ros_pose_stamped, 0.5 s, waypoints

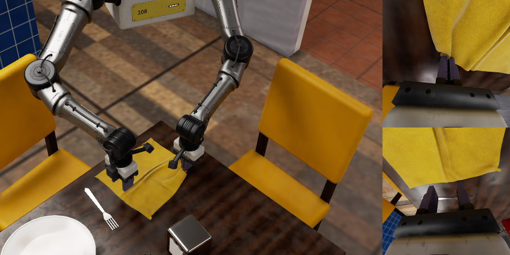R 595 -331 821, 1 0 -100, 93 38 1, 41. L 568 -89 765, 0 -1 -100, -92 -40 0, 2. Base. Camera 1572 -628 2103, -62 33 -71, 42 90 6
right_pose: {position: {x: 0.5952, y: -0.3313, z: 0.8214}, orientation: {x: 0.559, y: 0.829, z: 0.003, w: 0.002}}
right_gripper: {position: 0.0410}
left_pose: {position: {x: 0.5675, y: -0.0893, z: 0.7645}, orientation: {x: 0.836, y: -0.549, z: 0.001, w: 0.003}}
left_gripper: {position: 0.0022}
base: {forward: 0.0000, left: 0.0000, turn_left: 0.000}

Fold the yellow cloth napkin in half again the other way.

right_pose: {position: {x: 0.5946, y: -0.3314, z: 0.8213}, orientation: {x: 0.559, y: 0.829, z: 0.003, w: 0.001}}
left_pose: {position: {x: 0.5767, y: -0.0845, z: 0.7618}, orientation: {x: 0.836, y: -0.549, z: 0.002, w: 0.001}}
left_gripper: {position: 0.0184}
